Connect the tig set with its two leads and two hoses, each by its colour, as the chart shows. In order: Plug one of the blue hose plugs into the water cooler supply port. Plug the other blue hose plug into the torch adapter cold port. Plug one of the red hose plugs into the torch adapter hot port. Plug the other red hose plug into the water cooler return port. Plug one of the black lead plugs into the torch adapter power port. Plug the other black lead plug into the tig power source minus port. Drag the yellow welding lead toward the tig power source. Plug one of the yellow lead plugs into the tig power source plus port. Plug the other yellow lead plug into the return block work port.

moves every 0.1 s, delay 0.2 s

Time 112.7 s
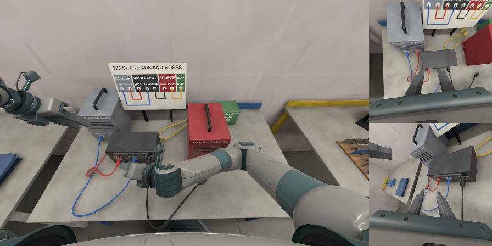C550 R441648307435567536572569504041e560625316 L395611341516592535598482502043e332560251 E500550

R569581478480521470500e485465527
R582574488485525467500e484464526
R592564497490528466500e484464524
R599552507495530467500e485464522
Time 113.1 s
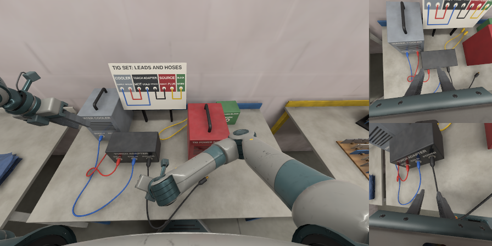C550 R461675298466590527587541472041e555615324 L395611341516592535598482502043e332560251 E500550

R600539515501530468500e486464521
R598526521505529470500e486466518
R592514524509527473500e487469516
R582504524511525476500e489473513
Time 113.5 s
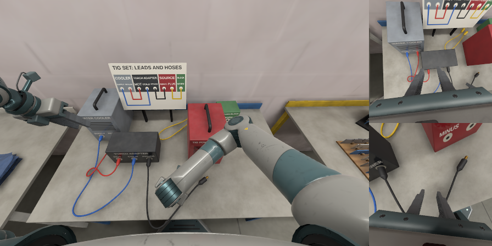C550 R493691302509595529581510443041e552604331 L395612341516592535598482502043e332560251 E500550

R570498522511521480500e490477510
R556494519510517484500e492481508
R541494515508512488500e494486506
R526495509506507493500e495491503
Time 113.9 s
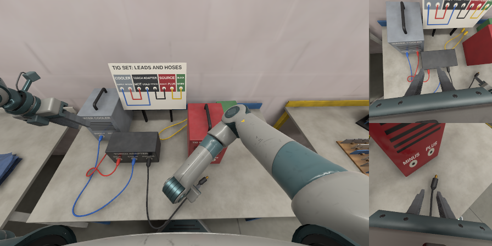C550 R517691310539585534565500424041e549596335 L395611341516592535598482502043e332559251 E500550

R513497504503504496500
hold
hold
hold
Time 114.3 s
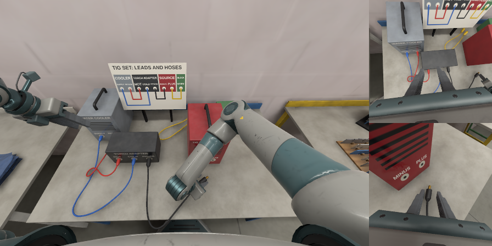C550 R524690312547581535560500420041e548594336 L395612341516592535598482502043e332559251 E500550

hold
R501501500
R503512503
R505524506
R506533507501501500500
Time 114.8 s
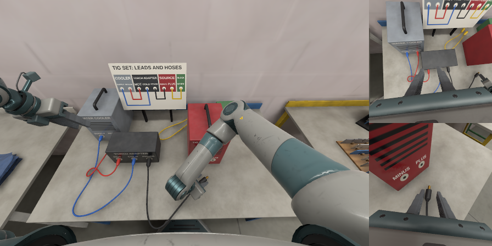C550 R524691312547581535560500420041e548594336 L395612341516592535598482502043e332559251 E500550

R506535507
R504532504
R503526502e505519491
R502517500500500501500e506515493
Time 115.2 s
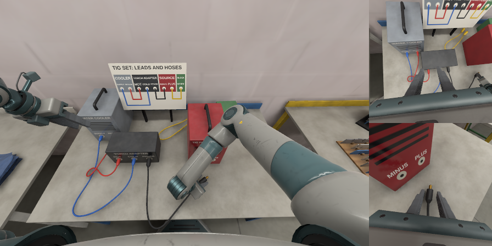C550 R525701315548580535559500419041e549600333 L395612341516592535598482502043e332559251 E500550

hold
hold
R500500499500500500460
hold
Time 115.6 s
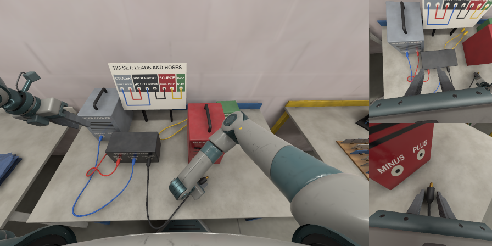C550 R525707315548581535559500419041e550604331 L395611341516592535598482502043e332559251 E500550

R500500500
hold
hold
hold
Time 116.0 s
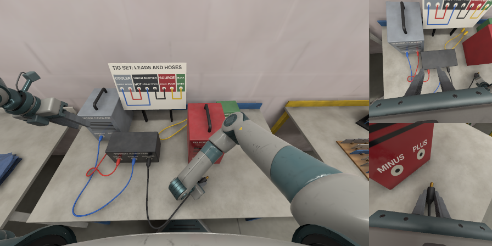C550 R525707315548581535559500419025e550604331 L395611341516592535598482502043e332559251 E500550

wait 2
R501484500500498501500
R501470500500495501500
R500466501500489500500
R499474501500483500500
R498482501500478499500
R498487501500476500500
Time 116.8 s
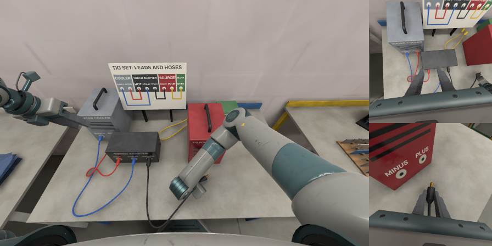C550 R525699315544581538565500424025e551598334 L395611341516592535598482502043e332559251 E500550

R496489501500476500500e497489504
R495491501500476500500e505496502
R493493501500476500500e510501500
R491496501500476500500e514505499
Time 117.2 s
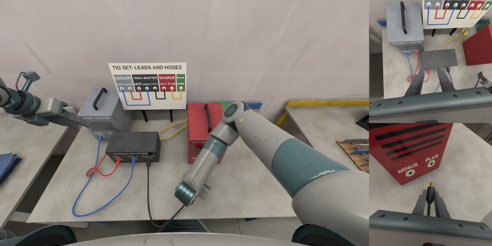C550 R524695316533581549583500444025e550594336 L395611341516592535598482502043e332559251 E500550

R491498505500476500500e516502500
R491500510500476500500e520499501
R492501516500476500500e524494503
R493503519500476500500e529492504
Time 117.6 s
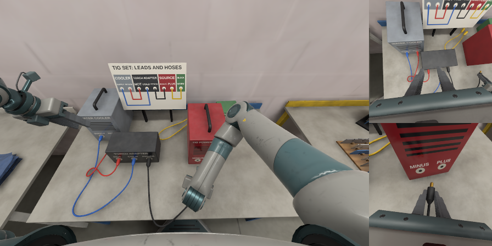C550 R521694317519581556595500468025e555595336 L395611341516592535598482502043e332559251 E500550

R495503520500478501500e531492503
R497503518500481501500e532494501
R499501512500487501500e527497499
R500500507e521500498
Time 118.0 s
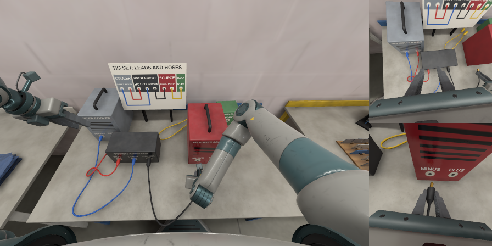C550 R518695324504581558600500494025e564593336 L395611341516592535598482502043e332559251 E500550

Re512502498
hold
hold
hold
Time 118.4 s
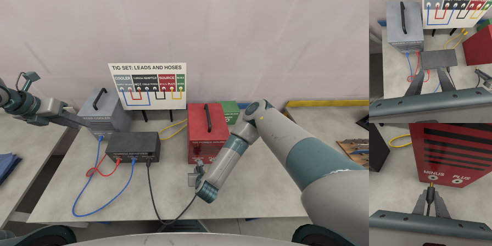C550 R518695326499581558600500502025e569594336 L395611341516592535598482502043e332559251 E500550

hold
R501499506501500500500e509502498
R502499512502499500500e517505495
R502499517e521504495
R502499518e520503495
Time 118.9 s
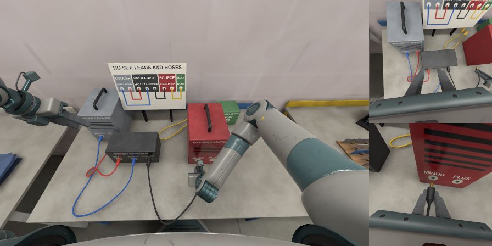C550 R518695327499581559600500502025e572594335 L395611341516592535598482502043e332559251 E500550

R501499520e521502495
R500498523e522503494
R500498523e520503494
R500498523e516502495
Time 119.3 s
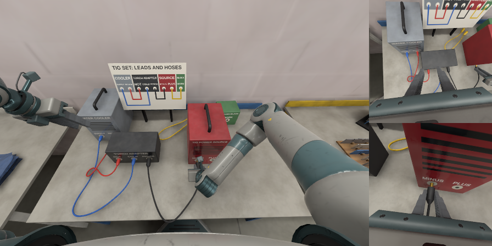C550 R518695333499581559600500503025e579596333 L395611341516592535598482502043e332559251 E500550

R500498520
R500499515
R500499507e506509494
R500499500e510517489
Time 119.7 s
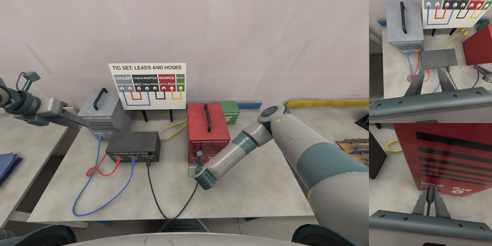C550 R518695338498582557600500503025e583596334 L395611342516592535598482502043e332560253 E500550

R500499497e512520487
Re510517488
hold
hold
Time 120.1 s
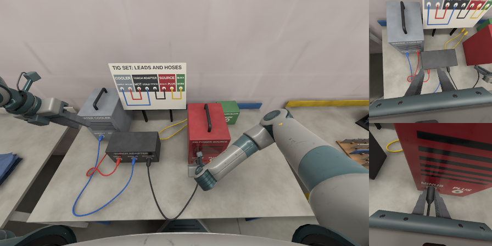C550 R518695336499581559600500503025e587601329 L395612341516592535598482502043e332560251 E500550

R500498498
hold
hold
R500498497501500500515
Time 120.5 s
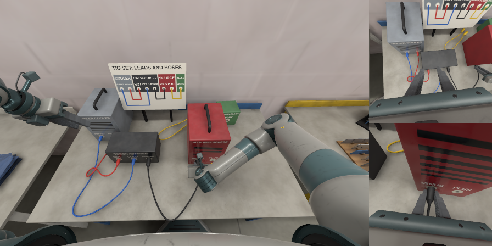C550 R518695336499580559600500503025e587603328 L395611341516592535598482502043e332559251 E500550

hold
R501499498
hold
R501497499
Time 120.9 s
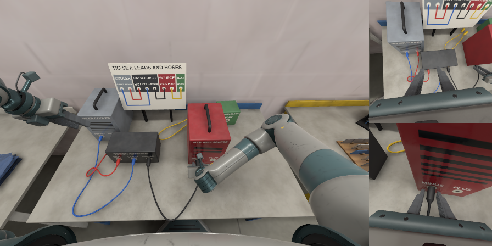C550 R518695335499580560600500503040e587603328 L395611341516592535598482502043e332559251 E500550

R502484492e510503495
R504470486500499501500e517500494
R516461481501497501500e528493494
R531460482502495501500e540483493
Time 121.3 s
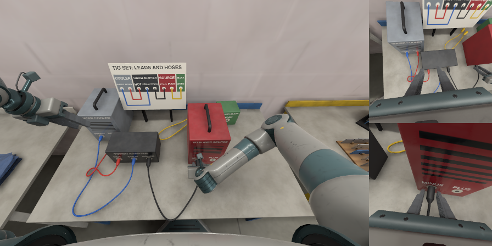C550 R518692335499580560600500503040e590603326 L395612341516592535598482502043e332559251 E500550

R548465486503493500500e564482480
R559471490503491500500e586484460
R565476492503490500500e599484442
R568478492504489500500e599472437
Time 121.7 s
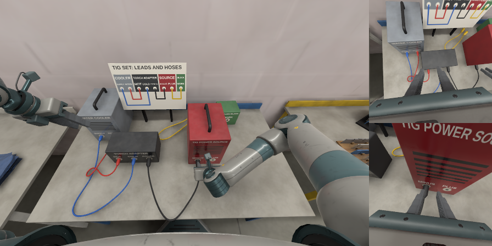C550 R528680329495579561600500508040e608598321 L395611341516592535598482502043e332559251 E500550

R569478493504489501500
R568477493504489501500
R567478493504489501500
R566478492503489501500
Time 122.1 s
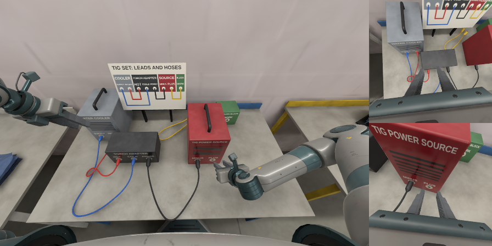C550 R549673327487577563598500521040e638587300 L395611341516592535598482502043e331559251 E500550

R567478492503489501500
R566478492503489501500
R565479491503489502500
R563479491503490502500
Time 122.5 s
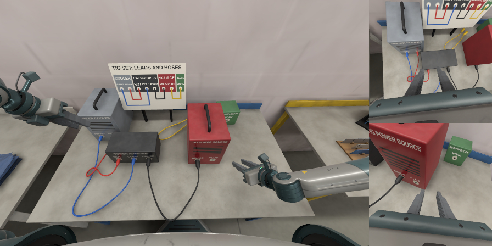C550 R572666325478574563595500533040e659568270 L394611341516592535598482502043e332559251 E500550

R564479491503490502500e513471398 Le499503502
R563479492503490502500e504473415 Le500503502
R556480494503491502500
R546482496503492501500
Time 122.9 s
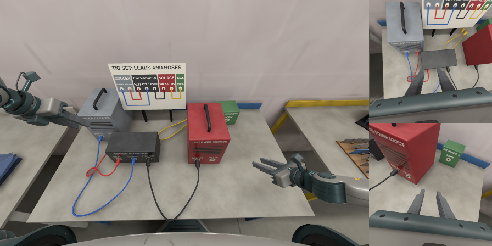C550 R592660323470572562590500544040e665557236 L394612341516592535598482502043e331560251 E500550

R537485497503494501500
R534487497502494501500
R535487497502495501500
R537486496502494501500
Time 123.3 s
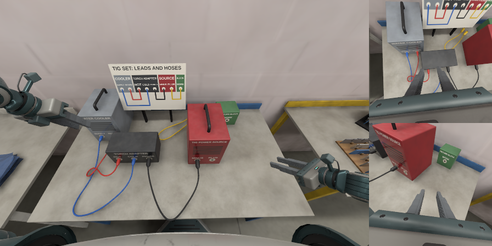C550 R608655322463570561586500551040e664549227 L394612342516592535598482502043e331560252 E500550

R540486495502493501500
R544485494502492501500
R552483493502491501500
R560480492502490501500
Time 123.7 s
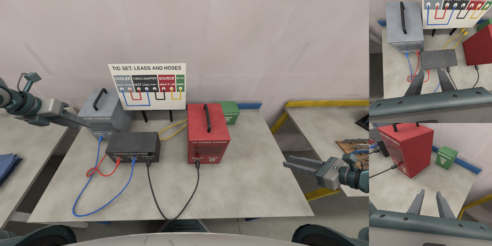C550 R620651320458568560582500557040e664539228 L394612342516592535598482502043e332560251 E500550

R564479491502490502500
R562480491502490502500
R556481492502491502500
R542485494502493502500
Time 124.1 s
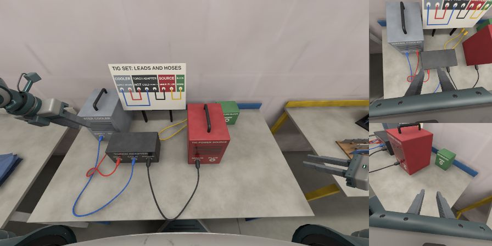C550 R642644318449566556574500567040e663534228 L394612342516592535598482502043e331560251 E500550

R524491496
hold
hold
hold
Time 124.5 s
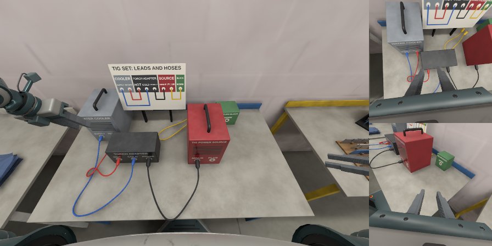C550 R653641316445564553570501572040e663535229 L394612342516592535598482502043e331560251 E500550

hold
R500499499
hold
L500500499
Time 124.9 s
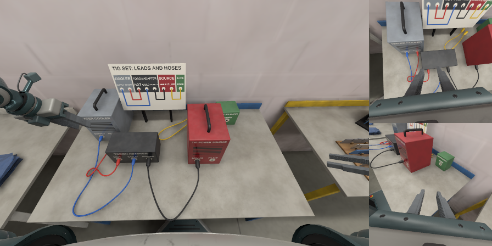C550 R653640316445564553570501572040e663535229 L394612342516592535598482502043e331560251 E500550

L501501500500500499500
L504505501499501498500
L508509503498502497500e502510510
L513514504497503496500
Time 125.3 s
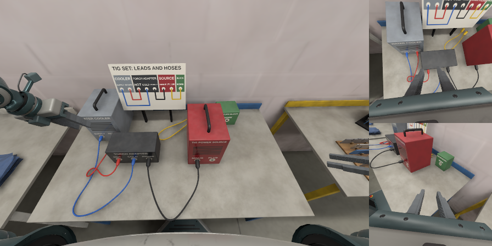C550 R653641316445564553570501572040e663535229 L395613342517592535598482501043e331561252 E500550

L518518507496504495500
L523523509495505493500e506522522
L529527510495506492500e508524525
L535529512494507491500e511525531
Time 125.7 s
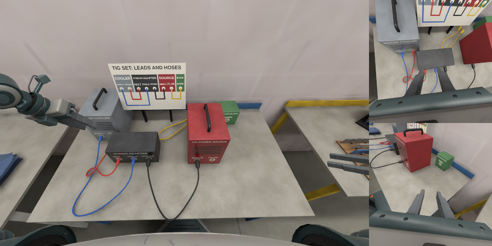C550 R653640317445564553570501572040e663535229 L400618344523593530597476498043e333567258 E500550

L542531512494509491500e515528537
L548533514493511492500e518528543
L554534513493513492500e522526548
L559534513492514493500e526523553
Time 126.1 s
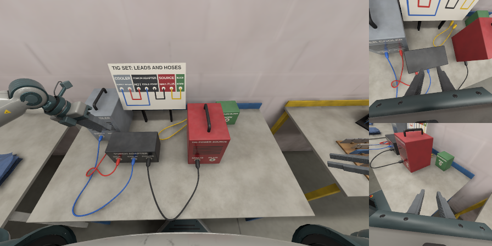C550 R653640316445564553570500572040e663535229 L413628348535592520594466491043e337575269 E500550

L562534512493515494500e531520557
L564533511493516496500e535516560
L565533509493517498500e539510562
L564531508494518500500e544505564
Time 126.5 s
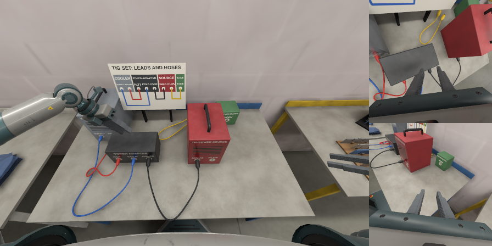C550 R653640316445564553570501572040e663535229 L436641353544590503588458478043e347582286 E500550

L561529506495519502500e547498563
L556528506496519504500e550492562
L550526506497519506500e552485560
L542524507498519508500e554479557
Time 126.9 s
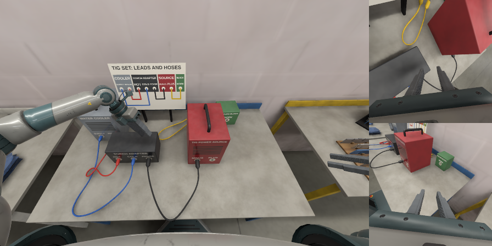C550 R653640316445564553570501572040e663535228 L454650355541590489583458464043e361583307 E500550

L534522509499518510500e554473552
L526519511501517512500e555472547
L518516514502516513500e556468543
L511513517504515513500e553465537
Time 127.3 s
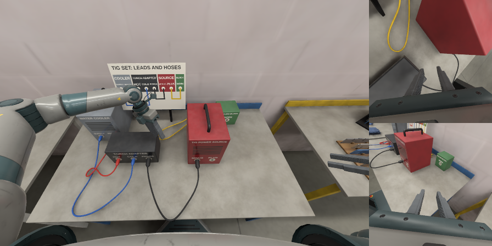C550 R653640316445564553570501572040e662534228 L467658358529594479578465448043e379575325 E500550

L505509520504513514500e552464532
L499505522505512514500e548466526
L495501524505510514500e545468521
L493498525506509513500e543469518
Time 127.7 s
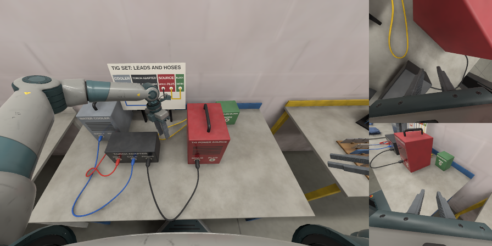C550 R653640316445564553570501572040e662534228 L470662364510597480572479434043e396564336 E500550

L491496524506508511500e537472514
L491494522506507510500e532476511
L491493519505505508500e527480508
L493493515504504507500e523485506
